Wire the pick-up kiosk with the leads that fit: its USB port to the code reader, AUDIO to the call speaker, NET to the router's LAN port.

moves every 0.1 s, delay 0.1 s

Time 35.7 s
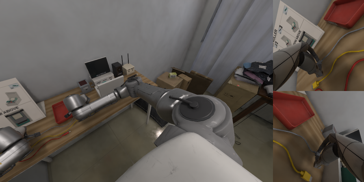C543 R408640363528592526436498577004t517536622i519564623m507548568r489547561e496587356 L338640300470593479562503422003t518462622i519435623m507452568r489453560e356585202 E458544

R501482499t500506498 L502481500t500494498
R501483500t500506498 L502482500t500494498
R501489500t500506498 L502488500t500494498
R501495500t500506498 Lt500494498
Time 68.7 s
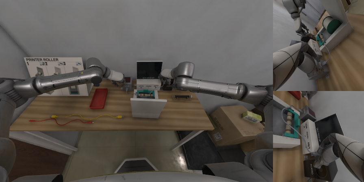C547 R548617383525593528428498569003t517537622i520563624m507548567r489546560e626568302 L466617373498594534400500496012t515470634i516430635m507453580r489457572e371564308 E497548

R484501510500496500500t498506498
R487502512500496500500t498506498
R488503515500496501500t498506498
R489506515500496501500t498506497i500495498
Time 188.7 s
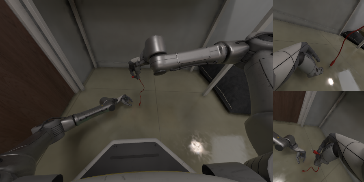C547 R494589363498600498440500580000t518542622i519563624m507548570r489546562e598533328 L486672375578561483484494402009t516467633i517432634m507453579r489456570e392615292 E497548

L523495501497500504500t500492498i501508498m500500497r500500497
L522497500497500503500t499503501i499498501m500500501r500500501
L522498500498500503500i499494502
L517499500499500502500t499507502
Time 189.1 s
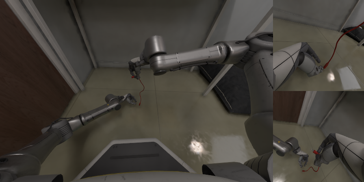C547 R494589363498600498440500580000t518542622i519563624m507548570r489546562e598533328 L496671375574564480484488402011t515468634i516431635m507453579r489457570e400618293 E497548

L511499500499500501500
L506499500
hold
hold
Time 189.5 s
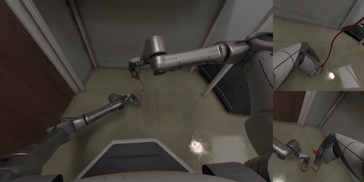C547 R494589363498600498440500580000t518542622i519563624m507548570r489546562e598533328 L499671375574564479484487402014t515471634i516428636m507453580r489457571e402619294 E497548

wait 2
L502502499
L504504498500499501500
L507506498500498501500
L508507498500498500500
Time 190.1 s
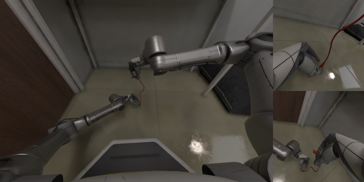C547 R494589363498600498440500580000t518542622i519563624m507548570r489546562e598533328 L500673375574565480485487402014t515471634i516428636m507453580r489457571e405621293 E497548

L507507498500498500500
L505505499
L502502499501499500500
L501500500
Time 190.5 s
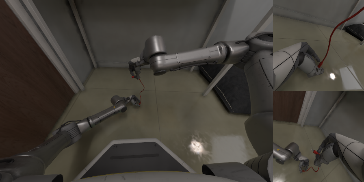C547 R494589363498600498440500580000t518542622i519563624m507548570r489546562e598533328 L502676375574565481487487402014t515471634i516428636m507453580r489457571e407623291 E497548

hold
hold
L500497500
L499496500
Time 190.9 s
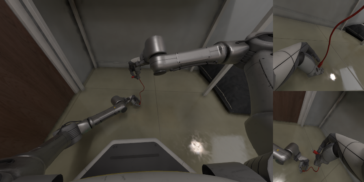C547 R494589363498600498440500580000t518542622i519563624m507548570r489546562e598533328 L503675375574565482487487402014t515471634i516428636m507453580r489457571e408624291 E497548

hold
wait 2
Lt501495500i500504500
Lt501494500i500506500
Lt501494500i501506500
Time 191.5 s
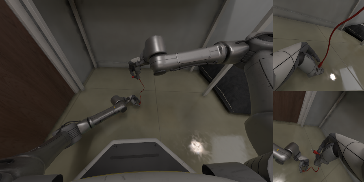C547 R494589363498600498440500580000t518542622i519563624m507548570r489546562e598533328 L502675375574565482487487402011t515468634i516430636m507453580r489457571e407623291 E497548

Lt501495500i501506500
Lt501496500i501506500
Lt501496500i501506500
Lt500498500i500506500
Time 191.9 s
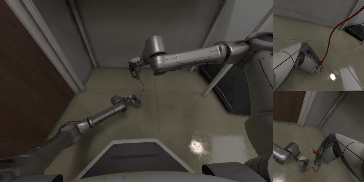C547 R494589363498600498440500580000t518542622i519563624m507548570r489546562e598533328 L502675375574565482487487402002t516463635i517437636m507453580r489457571e407623291 E497548

Lt501493498i501508497m500500499r500500499
Lt501485495i502514494m500500496r500500497
Lt502479492i503519491
Lt502480492m500500497r500500497
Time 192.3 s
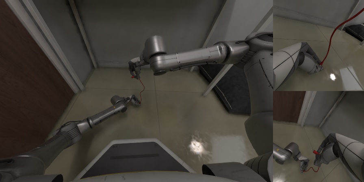C547 R494589363498600498440500580000t518542622i519563624m507548570r489546562e598533328 L502675375574565482487487402000t517461634i517440636m507453578r489457569e407623291 E497548

Lt502479492i504520492m500500497r500500497
Lt502480493m500500497r500500497
Lt502480493m500500497r500500497
Lt502481493m500500497r500499497
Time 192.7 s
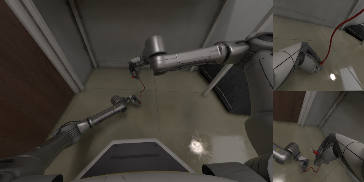C547 R494589363498600498440500580000t518542622i519563624m507548570r489546562e598533328 L502675375574565482487487402000t517460634i524440636m507453574r489456565e407623291 E497548

Lt502481493i497520491m500500497r500499497
hold
Lt503481493i495521491m500500497r500499498
Lt504481493i493521490m500499497
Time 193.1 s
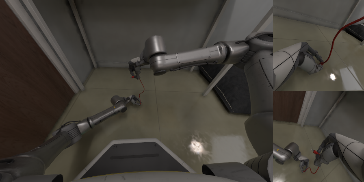C547 R494589363498600498440500580000t518542622i519563624m507548570r489546562e598533328 L502675375574565482487487402000t517459634i529442636m507453571r489455562e407623291 E497548

hold
Lt505481493i499521490r500499499
Lt506480493i504519492
Lt506480493i500520491
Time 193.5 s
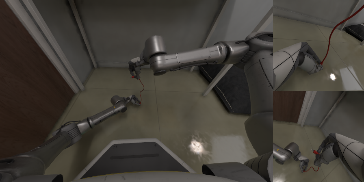C547 R494589363498600498440500580000t518542622i519563624m507548570r489546562e598533328 L502675375574565482487487402000t517460634i527441636m507452568r489454561e407623291 E497548

Lt506480492i494521490
Lt507480492i498521490
Lt507480492i499520491
Lt507479492i503518493
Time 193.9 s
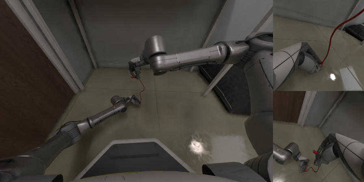C547 R494589363498600498440500580000t518542622i519563624m507548570r489546562e598533328 L502675375574565482487487402000t517461634i517440635m507452568r489454560e407623291 E497548

Lt507479492
Lt507479492
Lt507480492i504519492
Lt507480493
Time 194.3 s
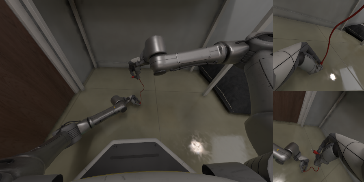C547 R494589363498600498440500580000t518542622i519563624m507548570r489546562e598533328 L502675375574565482487487402000t517460634i517439636m507452568r489454560e407623291 E497548

Lt507480493
Lt507481493i501521491
Lt507481493
Lt507481493
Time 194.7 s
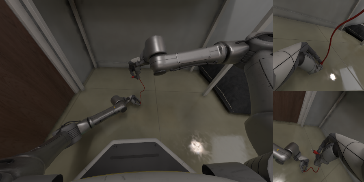C547 R494589363498600498440500580000t518542622i519563624m507548570r489546562e598533328 L502675375574565482487487402000t517460634i518439636m507452568r489454560e407623291 E497548

Lt507481493i503520492
Lt507481493
Lt508481493
Lt508481493
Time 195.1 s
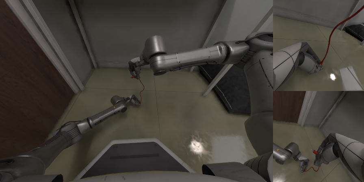C547 R494589363498600498440500580000t518542622i519563624m507548570r489546562e598533328 L502675375574565482487487402000t517460634i517439636m507452568r489454560e407623291 E497548

Lt507481493
Lt507481493
Lt507481493
Lt507481493
Lt507481493
Lt507481493
Lt507481493
Lt507481493
Lt507481493
Lt507481493
Lt507481493
Lt507481493
Lt507481493
Lt507481493
Lt507481493
Lt507481493
Lt507481493
R502500499 L500497500t507481493
R508503498500499500500 L499492500502502502500t507481493
R516507497 L497486500504504505500t506481493i504521491
R523511496500498500500 L496480501506506507500t506481493
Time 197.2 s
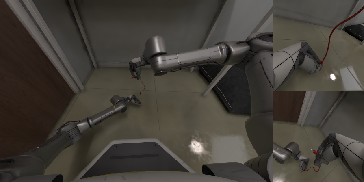C547 R496590363498600498439500579000t518542622i519563624m507548570r489546562e602534327 L502673375572567482486489402000t517460634i517439636m507452568r489454560e406622291 E497548

R527514496 L496477502507508508500t506481493
R527516496500498500500 L496477502508509508500t506481493
R526517496500498499500 L495477501508509508500t507481493i501521491
R524518496500498499500 L494477501508508508500t507481493
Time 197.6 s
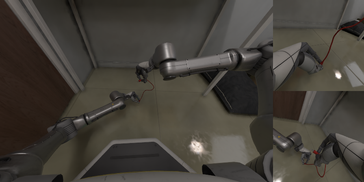C547 R507596361498600498437500578000t518542622i519563624m507548570r489546562e612538320 L500665375562576482476498403000t517460634i521440636m507452568r489454560e401616296 E497548

R522518496500498500500 L494477502508508508500t507481493i499522490
R520519496500498500500 L493479502507508508500t508481493i497523489e487479515
R518519497500498500500 L492479502507508508500t508481493
R515519497500498500500 L491478501508508508500t509481493i499522490
